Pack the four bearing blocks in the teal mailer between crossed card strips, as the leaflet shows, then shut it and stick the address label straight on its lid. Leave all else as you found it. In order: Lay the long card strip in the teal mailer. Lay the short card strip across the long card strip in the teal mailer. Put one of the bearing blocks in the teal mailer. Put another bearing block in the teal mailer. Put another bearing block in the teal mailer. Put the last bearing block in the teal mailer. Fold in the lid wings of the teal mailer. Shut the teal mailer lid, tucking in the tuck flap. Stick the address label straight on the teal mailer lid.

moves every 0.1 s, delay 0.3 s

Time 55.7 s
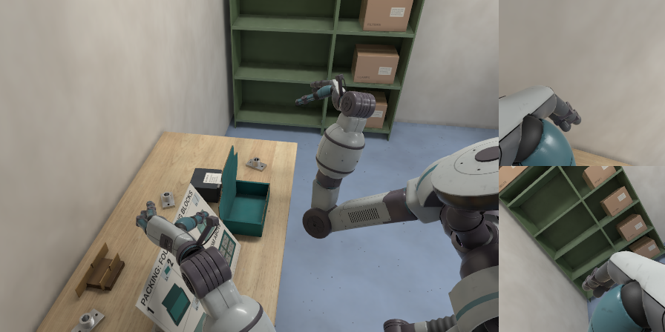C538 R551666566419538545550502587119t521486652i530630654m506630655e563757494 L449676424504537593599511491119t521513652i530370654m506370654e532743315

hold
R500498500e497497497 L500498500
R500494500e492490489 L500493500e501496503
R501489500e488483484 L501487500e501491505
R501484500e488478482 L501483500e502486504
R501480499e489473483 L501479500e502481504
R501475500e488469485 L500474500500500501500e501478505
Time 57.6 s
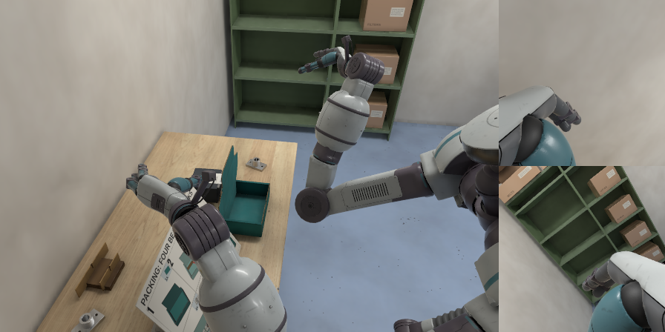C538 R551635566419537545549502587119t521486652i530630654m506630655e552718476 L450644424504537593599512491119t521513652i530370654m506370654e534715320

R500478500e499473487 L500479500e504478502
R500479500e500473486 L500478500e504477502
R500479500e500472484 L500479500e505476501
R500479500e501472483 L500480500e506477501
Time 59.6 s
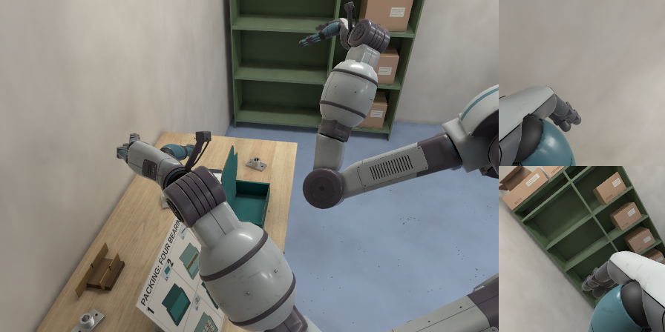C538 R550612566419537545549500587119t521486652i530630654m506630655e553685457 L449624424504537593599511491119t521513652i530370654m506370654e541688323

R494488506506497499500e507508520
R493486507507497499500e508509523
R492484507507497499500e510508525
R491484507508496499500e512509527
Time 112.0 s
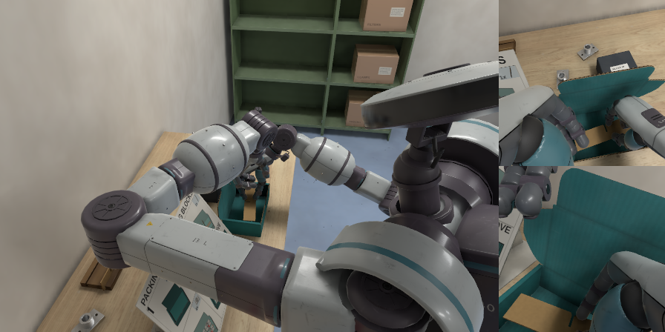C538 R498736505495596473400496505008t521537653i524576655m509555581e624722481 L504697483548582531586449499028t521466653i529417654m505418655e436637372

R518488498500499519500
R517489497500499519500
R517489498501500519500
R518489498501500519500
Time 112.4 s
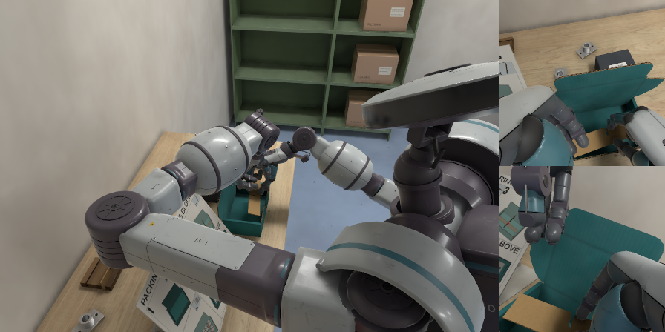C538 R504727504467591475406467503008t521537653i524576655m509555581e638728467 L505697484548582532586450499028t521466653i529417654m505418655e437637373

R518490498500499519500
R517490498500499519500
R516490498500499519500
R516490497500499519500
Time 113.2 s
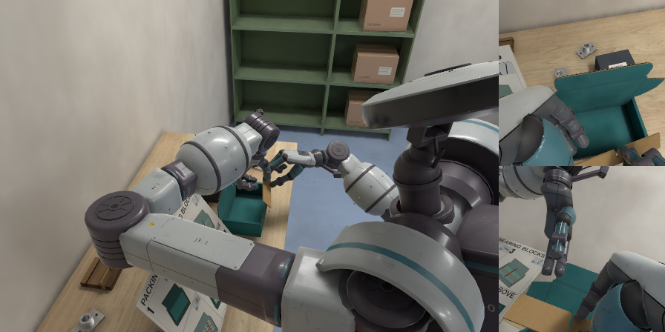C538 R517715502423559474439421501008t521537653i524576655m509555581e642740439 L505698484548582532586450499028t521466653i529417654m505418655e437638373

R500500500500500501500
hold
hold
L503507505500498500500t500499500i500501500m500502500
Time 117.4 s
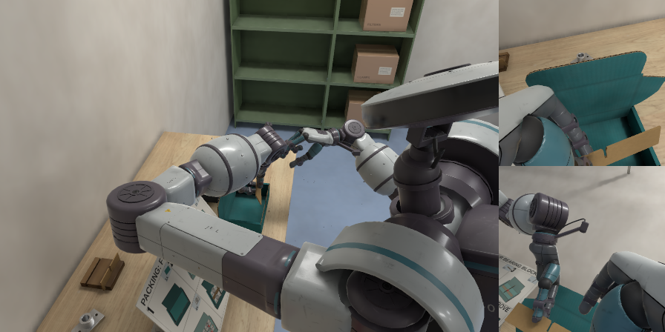C538 R533702518431565468435425487019t521530653i523586655m509554593e649728461 L499714493529591531596471496000t522454653i530436653m506436655e443638384

R505496532507492488500 L491523502502505513500e506502509
R505496529506493490500 L492523501502504510500e505503507
R503497518504495494500 L495515500
hold
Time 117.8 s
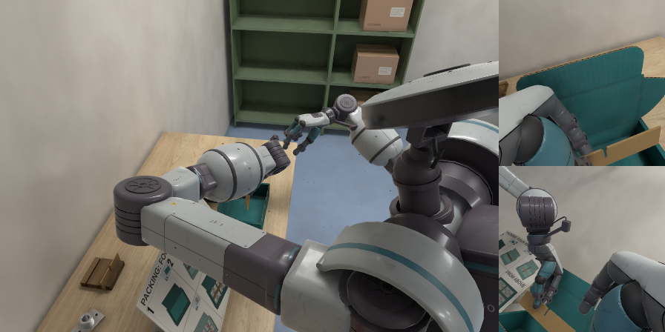C538 R536701531447578467427438471019t521530653i523586655m509554593e649717479 L493721493513594531599491488000t522454653i530436653m506436655e444638387

hold
R501499499 L501499499500500501500
hold
hold
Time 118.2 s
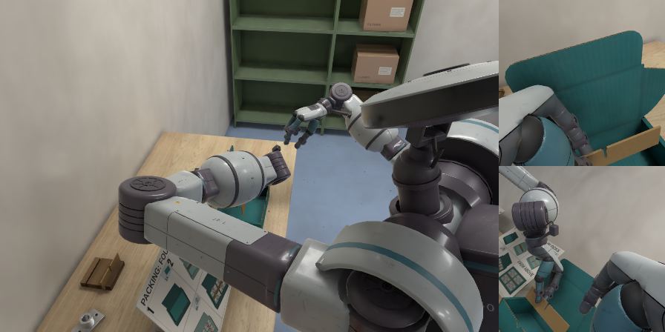C538 R537700537455583468425445464019t521530653i523586655m509554593e647708489 L491726494507595532599497486000t522454653i530436653m506436655e445639388

hold
hold
Rt500499500i500503500m499500501
Rt500490502i500513502m499502514
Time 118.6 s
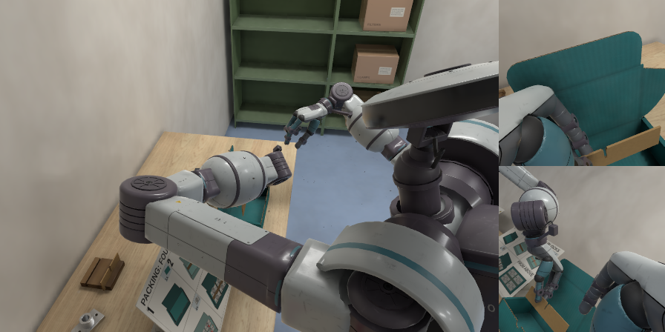C538 R537700537455583468425445464019t521530653i523586655m509554593e647708489 L491726494506595532599498486000t522454653i530436653m506436655e446639389

Rt500475502i502527502m498512538
Rt500465500i506536499m497547556
Rt501471498i504530497m497571546
Rt500478496i505518496m499563522
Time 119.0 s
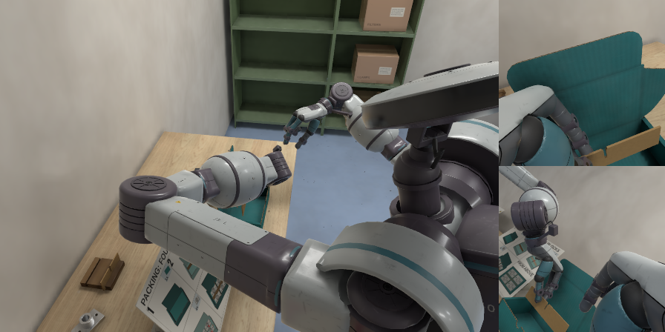C538 R537700537455583468425445464037t521520655i523599657m508555609e647708489 L491726494506595532599498486000t522454653i530436653m506436655e446639389

Rt500489497i503507498
Rm501512499
hold
hold
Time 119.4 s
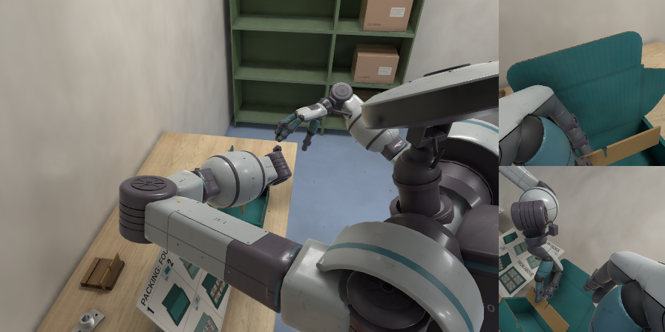C538 R537700537455583468425445464115t521490653i528627654m505624655e647708489 L491726494507595532599498486000t522454653i530436653m506436655e446639389

Ri500503499
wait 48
L500502500
L501512500501501502500e502513500
L502523500502503505500e503530498
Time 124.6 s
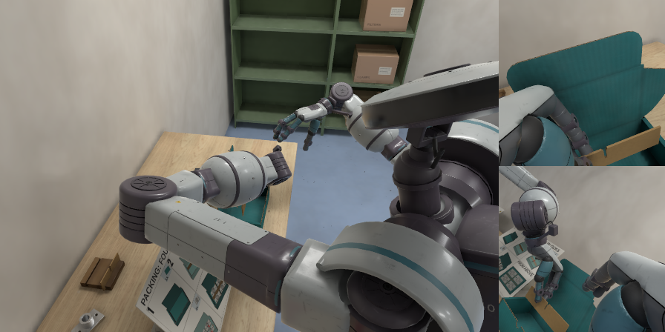C538 R537700537455583468425445464119t521486652i530628654m506630654e647708489 L491726494507595532599498486000t522454653i530436653m506436655e446639389

L502529500502503505500
L501528500502501504500
L501524500e505525498
L501521500e503531493
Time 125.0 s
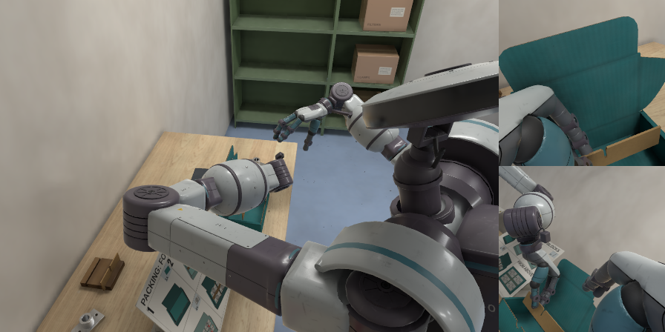C538 R537701537455583468424445464119t521486652i530628654m506630654e647708489 L491734494503594533598503482000t522454653i530436653m506436655e447648389

L500516500e502523494
L499511500
L500505500
hold
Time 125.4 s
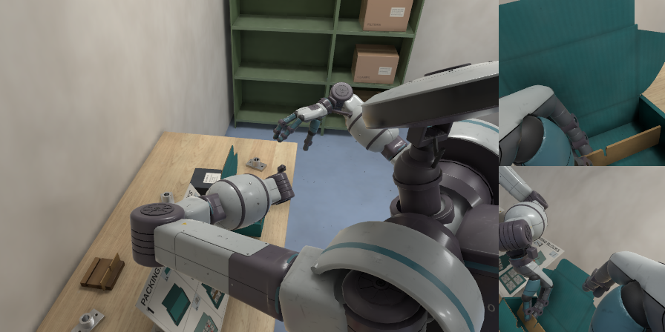C538 R537701537455583468425445464119t521486652i530628654m506630654e647708489 L491744494501594534598505483000t522454653i530436653m506436655e449659387

hold
hold
hold
Lt501490497i499506498m500504498
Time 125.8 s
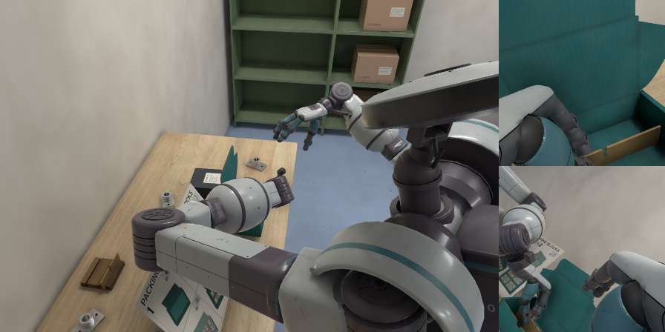C538 R537700537455583468425445464119t521486652i530628654m506630654e647708489 L491745494501594534598505483000t522454653i530436653m506436655e449660387

Lt500498499i500501499m500501499
Lt500501500i500499500m500499500
hold
Lt500501500i500499500m500499500
Li500499500m500499500
Lt500504500i500496500m500496500
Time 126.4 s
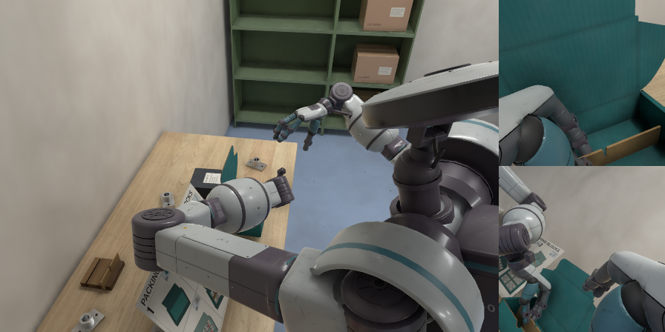C538 R537700537455583468425445464119t521486652i530628654m506630654e647708489 L491745494501594534598505483001t522456653i530434654m505434655e449660387

Lt500506500i500493501m500492500
Li500493501m500491500
Lt500502500i500495501m500494500
Lt500499500
Lt500498500
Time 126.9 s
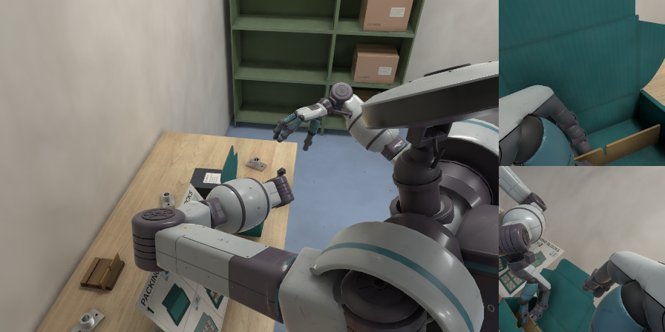C538 R537700537455583468425445464119t521486652i530628654m506630654e647708489 L491745494501594534598505483013t522461653i530428654m505427655e449660387

Li500499500
hold
hold
hold
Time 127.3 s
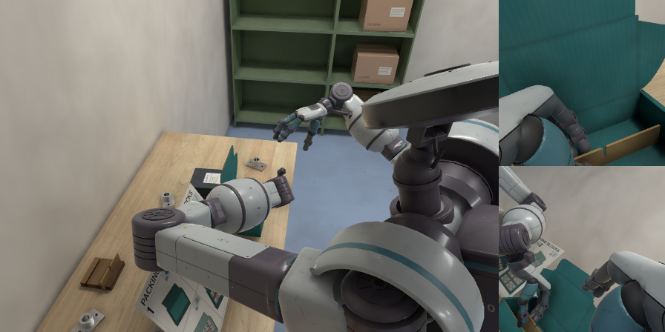C538 R537700537455583468425445464119t521486652i530628654m506630654e647708489 L491745494501594534598505483014t522460653i530425655m505425655e449660387

hold
hold
hold
hold
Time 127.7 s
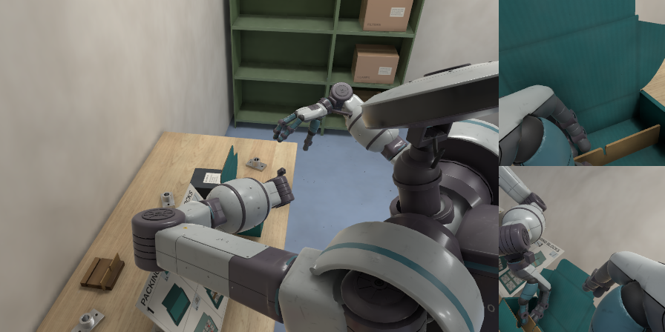C538 R537700537455583468425445464119t521486652i530628654m506630654e647708489 L491745494501594534598505483014t522460653i530425655m505425655e449660387

hold
hold
hold
hold
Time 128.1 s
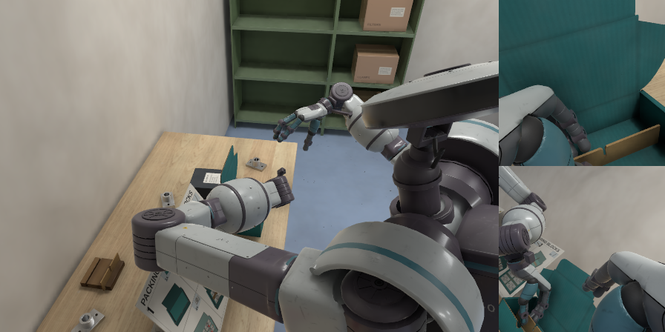C538 R537700537455583468425445464119t521486652i530628654m506630654e647708489 L491745494501594534598505483014t522460653i530425655m505425655e449660387

hold
hold
hold
hold
hold
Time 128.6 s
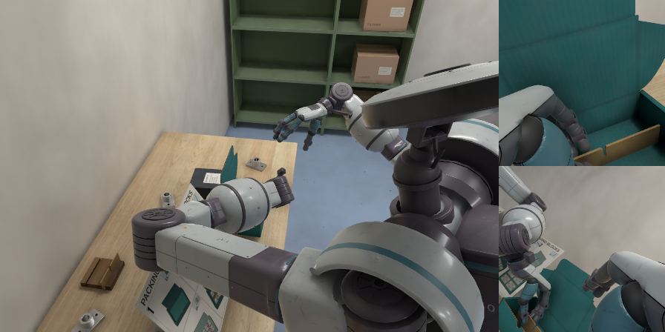C538 R537700537455583468425445464119t521486652i530628654m506630654e647708489 L491745494501594534598505483014t522460653i530425655m505425655e449660387

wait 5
Rt500502501i501500500m500499500 Lt499501500i500499500m500499500
Rt500510501i500497500m500496500 L500497500t499504500i500495500m500495500
Rt500513501i500493500m500492500 L501494500t500507500i500493500m500493500
Rt500514501i500492500m500490501 L503490500
Rt500511500i500494499m500489500 L504486499
Rt500511500i500493499m500489500 L504481499e498488501
Rt500511500i500492500m500489500 L505479499e498486502
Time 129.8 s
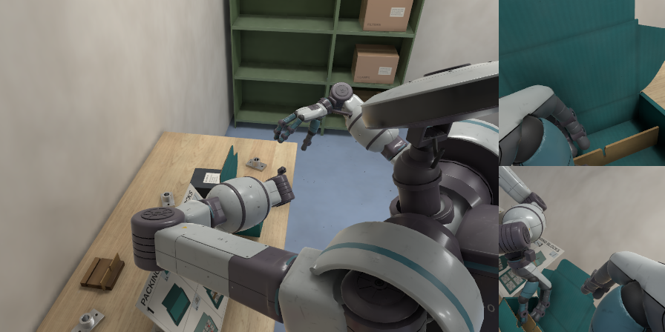C538 R537700537455583468425445464101t521499653i530619655m506623654e647708489 L492742494501594534598505483026t521465653i530419655m505419655e449659387

Rt500512500i500490500m500489500 L509478499e499489503
Rt500512500i500490500m500489500 L512479497e500491504
Rt500510500i500489500m500489500 L511472494e497486502
Rt500508500i500489500m500489500 L508466488e494482497
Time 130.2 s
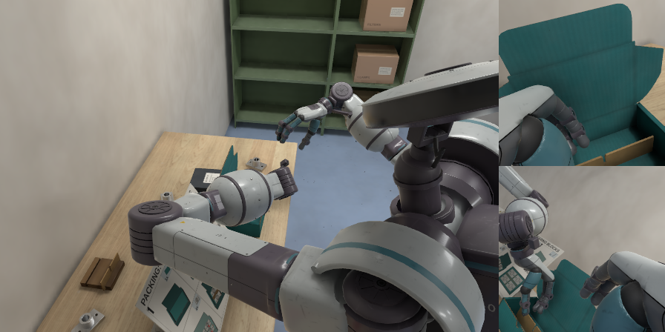C538 R537700537455583468425445464077t521512653i530610655m506609655e647708489 L495734493501594534598505483028t522466653i530418655m505418655e448654388

Rt500508500i500489500m500489500 L503463476e488480488
Rt500508500i500489500m500489500 L498462466e483478479
Rt500508500i500489500m500489500 L491463462498501500500e480476473
Rt500508500i500494500m500495500 L485463463496500500500e481474471
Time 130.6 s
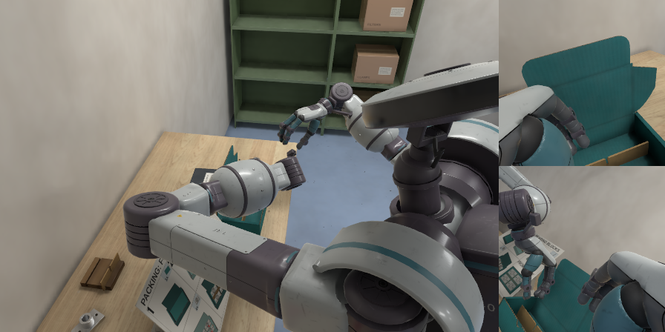C538 R537700537454583468425445464051t521523653i530596655m506595655e647708489 L498719488501594535598506483028t522467653i530418655m505418655e445647386

Rt500502500i500494500m500495500 L477463469493500501500e482471471
Rt500503500i500496500m500497500 L470462475490500501500e485468473
Rt500502499i500496499 L465462483489500501500e487467474
Rt500501500i500498500 L461462489489500501500e490467476
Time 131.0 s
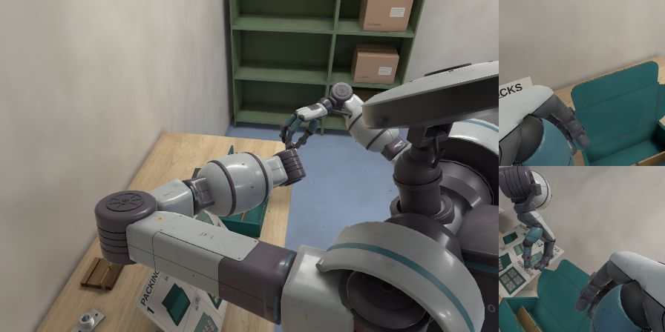C538 R537700537454583468425445464034t521532653i530586655m506586655e647708488 L494705473501595532598505482028t522467653i530418655m505418655e439639377

Rt500502500i500498500m500499500 L458464494489500501500e493468478
Rt501506499i500495499m500497499 L456466497490499501500e495472481
Rt500501500i500499500m500499500 L453470499491499501500e496475482
Rt500499500i500502500 L451477500490500501500e497481485
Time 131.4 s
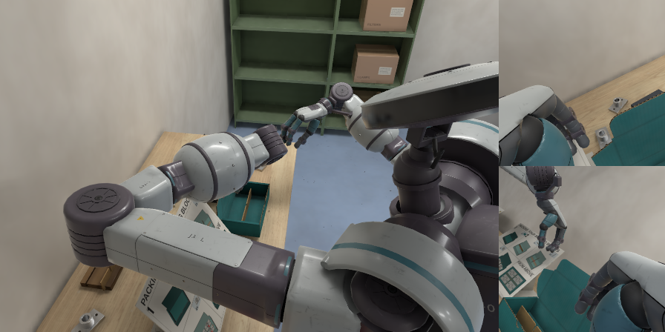C538 R537700537454583468425445464029t521533653i530582655m506583655e647708489 L478689465499599517598504481028t522467653i530418655m505418655e433625365

L448484499490500502500e497485486
Rm500501500 L446494497491500502500e498490488
L446505495491500501500
L447512494491500501500
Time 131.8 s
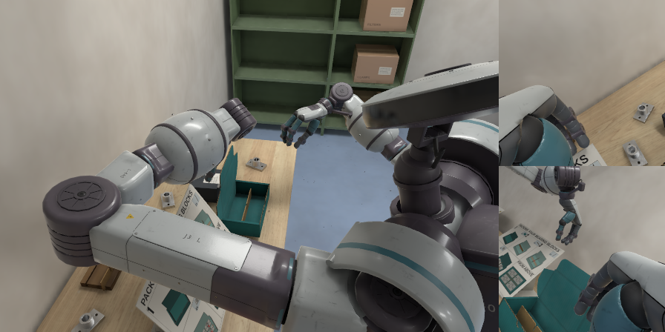C538 R537700537454583468425445464027t521535653i530582655m506582654e647708489 L455677463498600500598502481028t522467653i530418655m505418655e431613356

L450522492491499502500
L452526492491499502500e498507497
L455531491491500502500e499508499
L457533491492500502500e499512501
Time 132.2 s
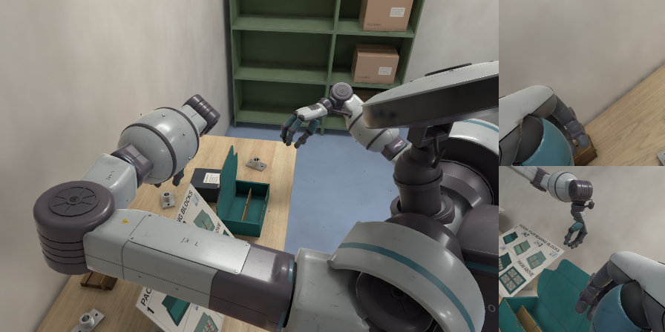C538 R537700537455583468425445464028t521534653i530582655m506582654e647708489 L431681460497599486598500482028t522467653i530418655m505418655e430614352

L459536491493500502500e499514502
L461540490493500502500e499517503
L463540489495500502500e499519499
L464540489e498520495
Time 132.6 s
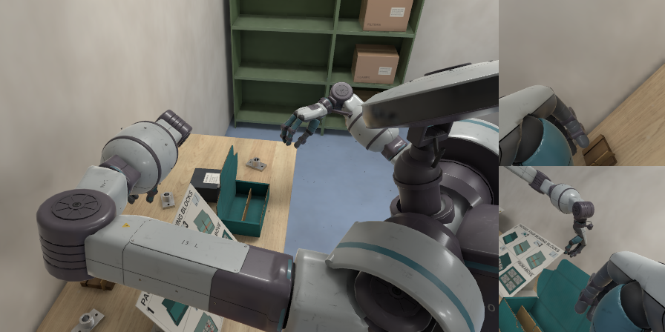C538 R537701537455583468425445464028t521534653i530582655m506582654e647708489 L412695455496596472598499482028t522467653i530418655m505418655e429619352

L466543488e498521493
L470545488e498523493
L477541489e499521494
L485538490e499519496
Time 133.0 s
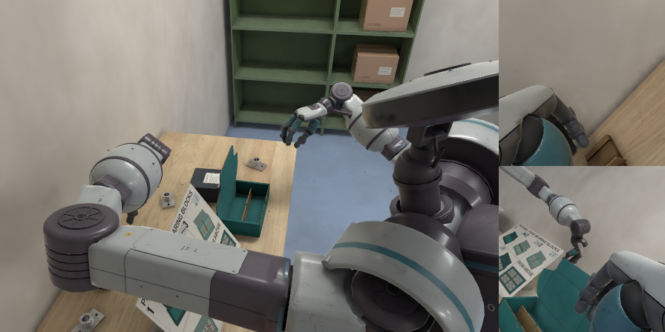C538 R537701537455583468425445464028t521534653i530582655m506582654e647708489 L396713450496594467598499483028t522467653i530418655m505418655e429628352

L493522495e500511497
hold
hold
hold
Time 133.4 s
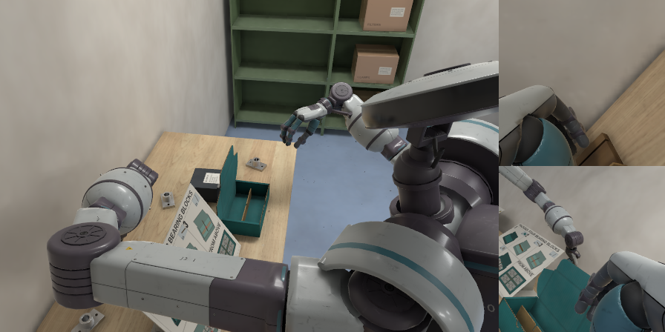C538 R537701537455583468424445464028t521534653i530582655m506582654e647708489 L388728445495594467598499482028t522467653i530418655m505418655e429635350

hold
hold
hold
L500501500
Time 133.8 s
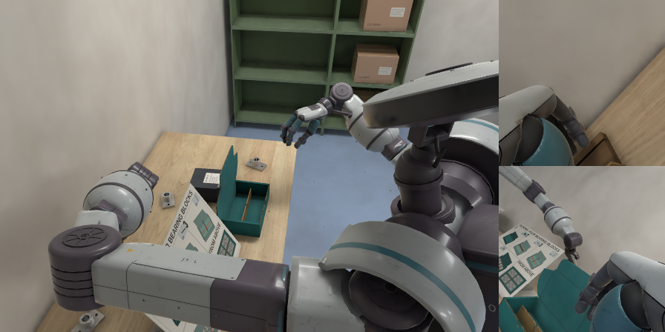C538 R537700537455583468425445464028t521534653i530582655m506582654e647708488 L389728446495595468598500482028t522467653i530418655m505418655e429635350

R500500500
L500500501
hold
hold
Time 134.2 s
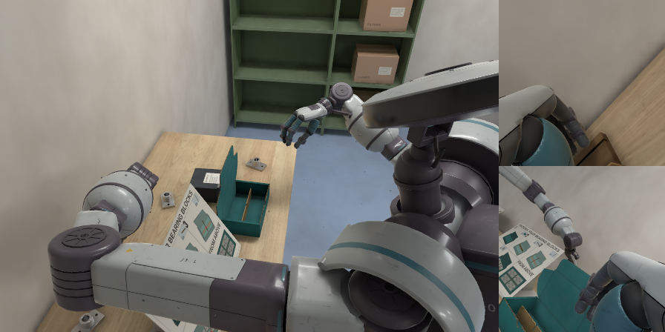C538 R537700537455583468425445464028t521534653i530582655m506582654e647708489 L389728446495595468598500482028t522467653i530418655m505418655e429635350

L498511496t500497501i500504500m500504500
L497522492499499500500t500496501i500505500m500505500
L497528490t500496500i500505500m500505500
L497526492500499500500t500494500i500505500m500506500
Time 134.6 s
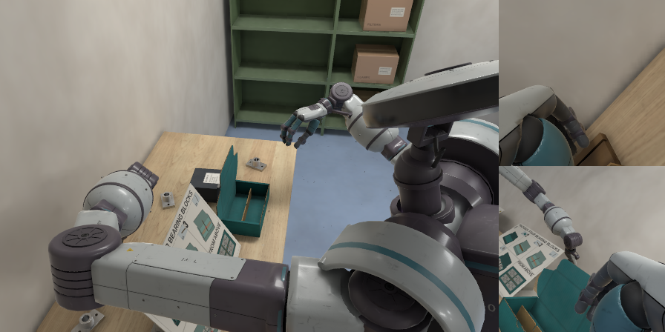C538 R537700537455583468425445464028t521534653i530582655m506582654e647708489 L388728446494595468598500482028t522467653i530418655m505418655e429635350

L498524492t500494500i500505500m500505500e500510498
L499519493i500505500m500506500e500506499
L499513495t499495500i500506500m500506500
L499508497t499494500i500506500m500506500
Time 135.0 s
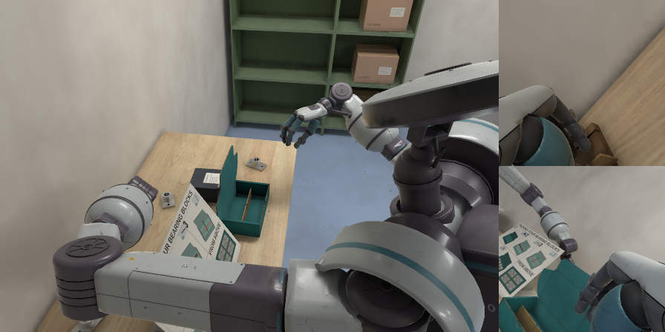C538 R537701537455583468425445464028t521534653i530582655m506582654e647708489 L387741441496594467599499484014t522460654i530425655m505426655e429642349

Lt500494500i500506500m500506500
Lt500498499i500502499m500501499
Lt501494498i500503499m500501499
Lt501489496i499506497m501502498
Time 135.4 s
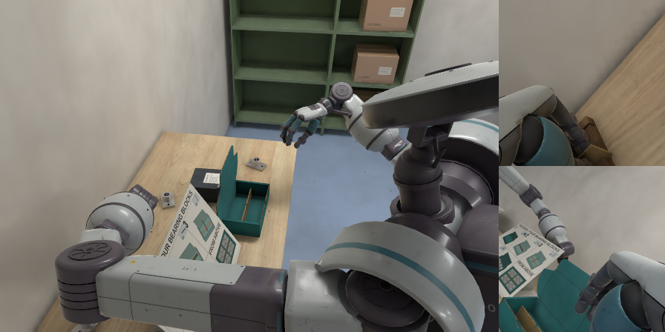C538 R537700537454583468425445464028t521534653i530582655m506582654e647708489 L387744440495594467599500484004t521456654i530431655m505432655e429644349

Lt502482494i499509496m501505498
hold
R499499499500501499500 Li500509497m500505498
R496494496498503496500 L500498500
R493488491495506494500 L500494500
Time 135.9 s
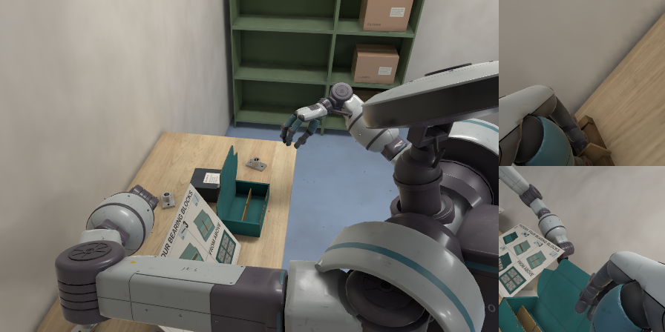C538 R537701537455583468425445464028t521534653i530582655m506582654e647708489 L387745440495594467599499484000t521453653i529434654m506433654e429644349

R491485489493507493500 L499488500t502487496i500508497
R491487488492507492500 L500483500t501489496i500506497m500504498
R491487488492508492500 L500478500
R491487487492508492500 L501474500e497484495
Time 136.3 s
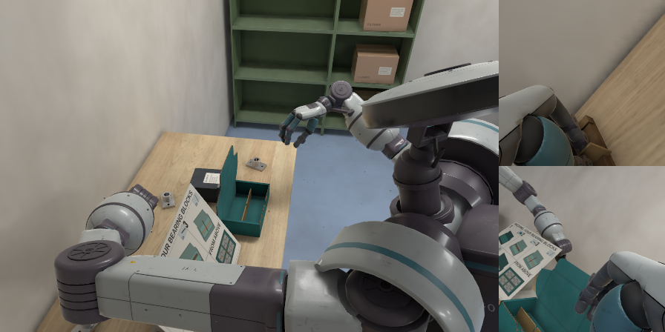C538 R536698535458584467420448470028t521534653i530582655m506582654e648707489 L387744440495594467599499484000t521452653i530434654m506433654e429643348

R490488487491508493500 L503468501501500499500i499506498e497480493
R490489487491508493500 L507463503503500498500e497480488
R490488487491507493500 L513457504508500495500e495480479
R490489487491507494500 L520455504512501492500t501488496i500508497e495482470
